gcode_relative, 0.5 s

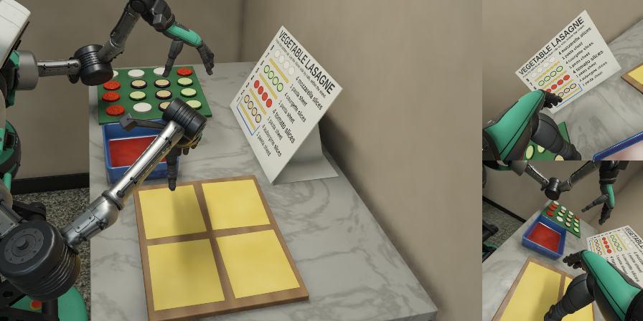R 478 -190 139, -5 6 -100, 22 97 5, 96, tips 15 -12 123, 21 106 124, 4 106 125, -13 107 122, -28 104 102. L 583 129 210, 0 0 -100, -100 0 0, 96, tips 15 12 123, 21 -106 124, 4 -106 125, -13 -107 122, -28 -104 102. Base. Camera 317 -1045 771, 28 77 -57, 95 -30 6

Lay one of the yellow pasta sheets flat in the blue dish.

T1 G91 G1 X-4.0 Y26.0 Z-6.7 A-3.4 B-1.9 C8.5 S96.0
